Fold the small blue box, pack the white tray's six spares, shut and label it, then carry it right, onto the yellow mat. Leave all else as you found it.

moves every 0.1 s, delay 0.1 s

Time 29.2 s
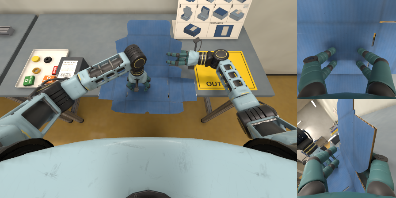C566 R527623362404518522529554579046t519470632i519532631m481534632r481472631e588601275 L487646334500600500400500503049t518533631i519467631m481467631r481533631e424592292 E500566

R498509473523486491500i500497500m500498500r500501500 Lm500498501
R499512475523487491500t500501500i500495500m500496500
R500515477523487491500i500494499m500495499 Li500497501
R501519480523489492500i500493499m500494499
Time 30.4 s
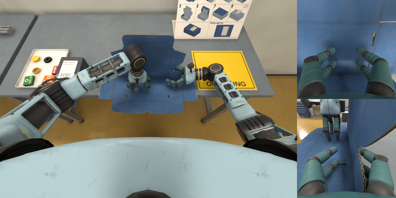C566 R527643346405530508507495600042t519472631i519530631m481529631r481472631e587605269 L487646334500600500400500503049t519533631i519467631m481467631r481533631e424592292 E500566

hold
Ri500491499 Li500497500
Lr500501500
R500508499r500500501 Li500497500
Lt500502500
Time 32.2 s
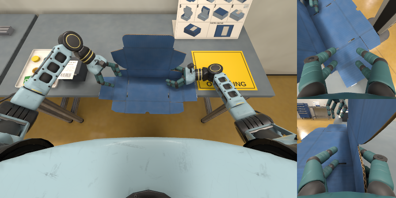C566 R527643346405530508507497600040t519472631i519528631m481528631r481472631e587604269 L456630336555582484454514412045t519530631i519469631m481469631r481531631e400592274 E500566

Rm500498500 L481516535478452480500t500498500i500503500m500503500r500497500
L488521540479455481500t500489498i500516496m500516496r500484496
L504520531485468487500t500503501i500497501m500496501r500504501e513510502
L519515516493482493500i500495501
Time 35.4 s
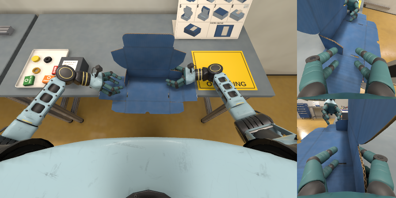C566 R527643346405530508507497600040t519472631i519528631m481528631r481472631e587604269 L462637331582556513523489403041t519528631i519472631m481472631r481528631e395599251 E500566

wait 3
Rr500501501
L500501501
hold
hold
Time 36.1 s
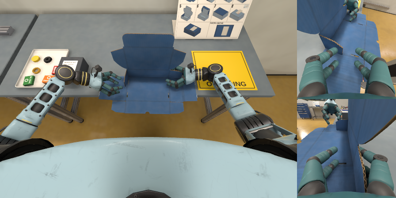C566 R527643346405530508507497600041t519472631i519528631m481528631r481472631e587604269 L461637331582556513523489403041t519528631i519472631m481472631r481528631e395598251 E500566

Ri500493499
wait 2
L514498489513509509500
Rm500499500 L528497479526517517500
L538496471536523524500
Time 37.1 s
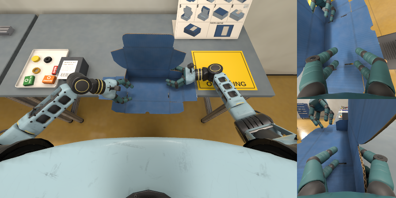C566 R527643346405530508507497600041t519472631i519528631m481528631r481472631e587604270 L476636319564573522483542411040t519528631i519472631m481472631r481528631e393597248 E500566

L537499467540526525500
Rm500498500 L537501465541526526500
L538504464541526526500
L539510462541525526500
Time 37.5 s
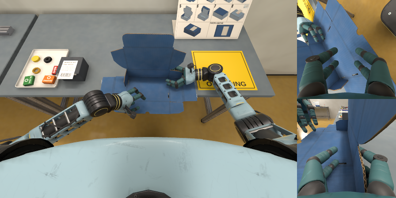C566 R527643346405530508507497600041t519472631i519528631m481528631r481472631e587604270 L489637308551576540444565449040t519528631i519472631m481472631r481528631e396600246 E500566

L539515460541525526500
Ri500492499 L539519460541525526500
Rr500500501 L537523461541526526500
L534527464541526526500
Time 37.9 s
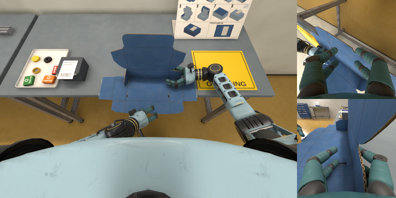C565 R527643346405530508507497600040t519472631i519528631m481528631r481472631e587604270 L502642296544566561417555499040t519528631i519472631m481472631r481528631e404606239 E500566

L529530468540527526500t500495500i500505500m500505500r500495500
L521533476539526525500
L514536488536524524500t500499500i500502500m500501500r500499500
L507539513525517517500t500492498i500513497m500513497r500487497
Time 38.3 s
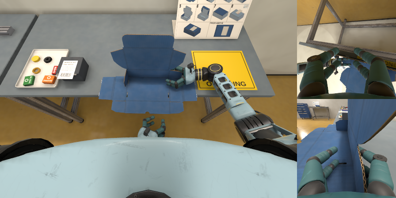C565 R527643346405530508507497600040t519472631i519528631m481528631r481472631e587604270 L511651286547548574412518544033t519524631i519475631m481476631r481524631e411610234 E500566

L503536535t500499500i500502500m500501500r500499500
L501514534503502504500t500492498i500512496m500512497r500488497
L500489521498496503500t500502501i500496501m500496501r500504501
Ri500493498 L500470510495492503500t500503501i500495501
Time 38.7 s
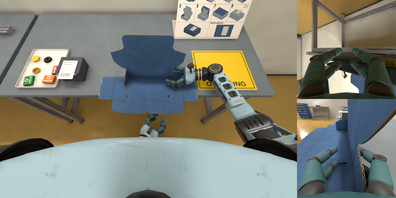C566 R527643346405529508507497600040t519472631i519527631m481528631r481472631e587604269 L513660294549541577416500554019t519519630i519484629m481483629r481517629e415612239 E500566

Ri500494498 L501462508493490504500r500507502e508502498
L503461514491488504500r500506502e516505501
L504462520488486505500r500505501
L504468525482486508500
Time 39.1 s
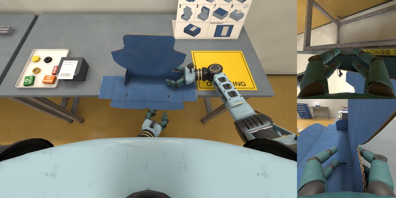C565 R527643346405529508507497600040t519472631i519527631m481528631r481472631e587604270 L513648298538549578410500544029t519523631i519478631m481478631r481522631e417612239 E500566

Ri500494499 L503473528477486510500r500503500
L504479530472487510500
Ri500494499m500498499 L505486531469488510500
L505491533467488509500r500504501
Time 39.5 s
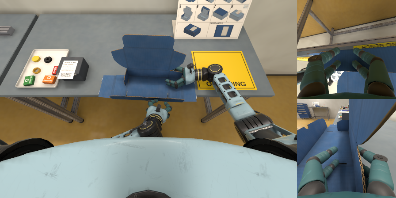C565 R527643346405529508508497600040t519472631i519528631m481528631r481473631e586605270 L514641306520572567404500528030t519523631i519477631m481477631r481522631e430616242 E500566

Rr500498500 L505495531468489507500
L503497522477492505500
L502499512r500505501
Ri500495500 Lr500505501
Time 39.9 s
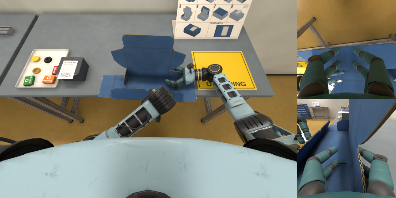C566 R527643346405529508508497600040t519472631i519527631m481528631r481472631e586605269 L515639314507591542402500517030t519523631i519477631m481477631r481522631e449616251 E500566

hold
Rm500499500
Lr500504502
Le492499512
L499501502e481496529
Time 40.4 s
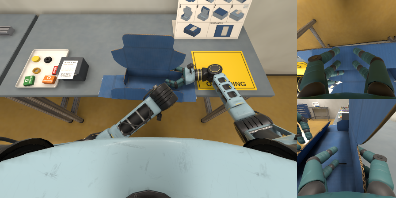C565 R527643346405529508508497600040t519472631i519528631m481528631r481472631e586605270 L515639314507591540401500517030t519523631i519477631m481477631r481523631e452615253 E500566

Rr500498501 Le472491545
Ri500495499 Le469485554
Lr500502500e471479557
Rm500499501 Le474473556
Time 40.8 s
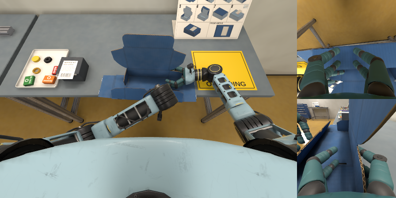C565 R527643346405529508508497600040t519472631i519528631m481528631r481472631e586605269 L516639314507591541401500517030t519523631i519477631m481477631r481525632e445613265 E500566

Le478467555
Lr500501500e482462553
Le486458551
L498503506495499500500e492456546
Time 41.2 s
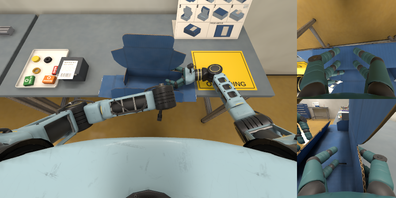C566 R527643346405529508508497600040t519472631i519528631m481528632r481472631e586605269 L516639314507591541401500517030t519523631i519477631m481477631r481525631e438603283 E500566

L498505515487495501500r500501500e501465533
Ri500496499m500498499 L499507521482493502500r500500501e507478520
L500507519483493501500r500501501e509489509
L500505514488495500500
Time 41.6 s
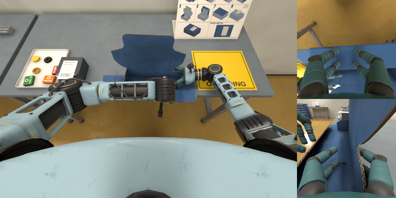C565 R527643346405529508508497600040t519472631i519528631m481528632r481472631e586605269 L515640317504595531401500513030t519523631i519477631m481477631r481522631e437591295 E500566

Rm500498499 L500505511493497500500
R500508500501500498500i500494499r500496501 L500506510
Lr500504502
Rr500495500
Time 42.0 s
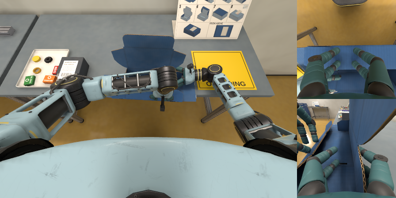C565 R527643347405529509508496600041t519472631i519529631m481529631r481474631e586605270 L516640319502598521400500508030t519523631i519477631m481478631r481521630e439590297 E500566

Rm500496499 Lr500504502
Ri500493499r500494500 Lm500499501r500505503
Rr500494501
Rr500494501
Ri500493499
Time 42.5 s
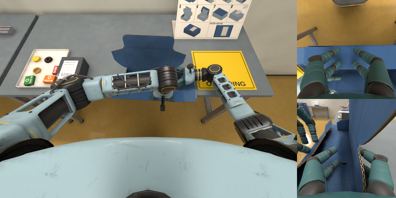C565 R527643347405529509508496600041t519472631i519529631m481529631r481473630e586605270 L516640319502598521400500508030t519523631i519477631m481478631r481522630e440590297 E500566

Rm500496500r500493501 Lm500498500r500506503
hold
L493504503500499499500
Ri500493499 L479497488503496499500r500507503
L462494474502494499500
Rr500494501 L446496467498495500500m500501500r500509502
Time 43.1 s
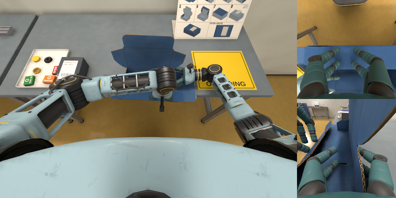C565 R526643347405529509508496600040t519472631i519528631m481528631r481472631e586605270 L513640317502597522400500507030t519523631i519477631m481476631r481520631e437590296 E500566

L437501468493496500500r500506501
Rr500496501 L432509472489498501500r500503500
Rr500496502 L430513478489500499500r500497499
Rm500499499 L427512485492501493500r500495498
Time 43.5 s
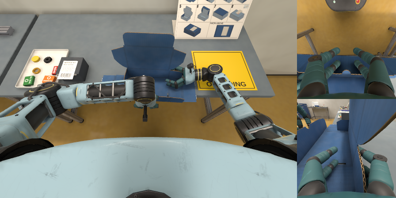C566 R527643346405529509508497600039t519472631i519527631m481526631r481471631e587605269 L495639306502598518400501503030t519523631i519477631m481477631r481529633e418592289 E500566

Ri500495499 L426508492498502486500r500495498
Rm500499499r500496501 L427505497502502482500
Rm500499500r500496501 L434503499505503481500
Rm500499500r500496501 L445501500506502483500
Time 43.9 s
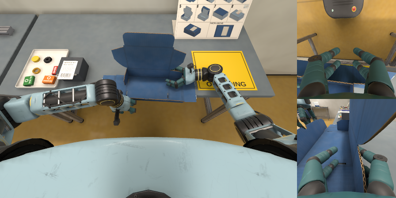C566 R527643346405530508508497600040t519472631i519528631m481527631r481471631e587604269 L471643302515598513401514505030t519523631i519477631m481477631r481524631e390582272 E500566

Rm500499500r500496501 L457500501505502486500
Rm500499500 L470500501504501490500
Rr500496501 L480500501502500494500
L490500501501500497500
